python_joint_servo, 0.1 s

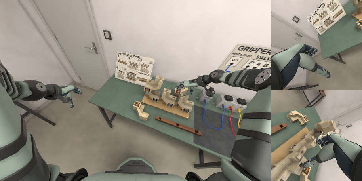R joints 132 23 -21 79 -48 -33 -68, 560 -329 250, 15 -7 -99, 40 92 0, 77, tips 13 -6 105, 18 82 106, 3 85 105, -11 85 103. L joints 159 -10 -49 131 -44 -4 -21, 419 333 330, 0 0 -100, -100 0 0, 79, tips 13 7 104, 17 -85 105, 3 -85 106, -11 -86 102. Torso joints 795. Base. Camera 133 1 726, 67 2 -75, 2 -100 0
right.servo_j([2.303, 0.409, -0.367, 1.383, -0.846, -0.576, -1.179])
right.gripper.move(0.077)
right.move_thumb(0.013, -0.006, 0.105)
right.move_index(0.018, 0.082, 0.106)
right.move_middle(0.003, 0.085, 0.105)
right.move_ring(-0.011, 0.085, 0.103)
left.servo_j([2.781, -0.170, -0.858, 2.291, -0.776, -0.069, -0.374])
left.gripper.move(0.079)
left.move_thumb(0.013, 0.007, 0.104)
left.move_index(0.017, -0.085, 0.105)
left.move_middle(0.003, -0.085, 0.106)
left.move_ring(-0.011, -0.086, 0.102)
torso.move(0.795)
base.move(0.000, 0.000, 0.000)

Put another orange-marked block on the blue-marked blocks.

right.servo_j([2.206, 0.508, -0.270, 1.182, -0.867, -0.766, -1.064])
right.move_thumb(0.013, -0.005, 0.105)
right.move_index(0.018, 0.086, 0.106)
left.servo_j([2.781, -0.170, -0.859, 2.292, -0.776, -0.069, -0.376])
left.move_thumb(0.013, 0.007, 0.105)
